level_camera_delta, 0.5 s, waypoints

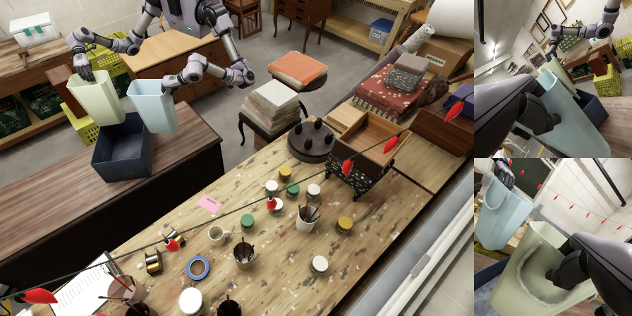R -846 830 1229, 14 93 -33, 36 -36 -86, 0, tips 15 40 124, 21 53 125, 5 50 125, -11 47 122, -28 48 109. L -398 840 1094, -37 93 6, 91 37 -16, 0, tips 16 -36 123, 21 -49 125, 5 -47 124, -11 -46 122, -28 -49 109. Base. Camera 2220, -4 79 61, 100 5 0

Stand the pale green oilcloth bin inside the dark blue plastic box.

R500498499499500500500t504534482i498478488m500491495r501495497l499499500 L500498499500500501500t505465482i498519490m500511493r500503498l500501500 B492491492
